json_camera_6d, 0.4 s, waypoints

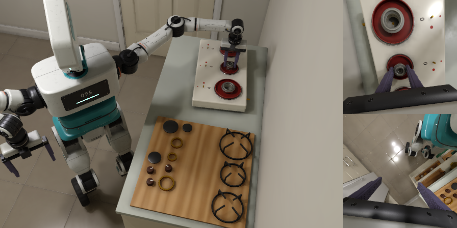R -519 194 1315, 0 60 80, 87 -40 30, 128. L 321 -272 1896, 0 60 80, -99 -11 8, 43. Base. Camera 1452, 0 -60 -80
{"right": {"position": [-0.519, 0.194, 1.315], "rotation": [-0.499, -0.693, 0.520, 0.866, -0.397, 0.303], "gripper": 0.128}, "left": {"position": [0.321, -0.272, 1.896], "rotation": [-0.140, 0.791, -0.596, -0.990, -0.114, 0.081], "gripper": 0.043}, "base": [0.000, 0.000, 0.000]}

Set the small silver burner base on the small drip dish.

{"right": {"position": [-0.519, 0.194, 1.315], "rotation": [-0.499, -0.693, 0.520, 0.866, -0.397, 0.303], "gripper": 0.128}, "left": {"position": [0.321, -0.267, 1.903], "rotation": [-0.139, 0.791, -0.595, -0.990, -0.113, 0.081], "gripper": 0.035}, "base": [0.000, 0.000, 0.000]}
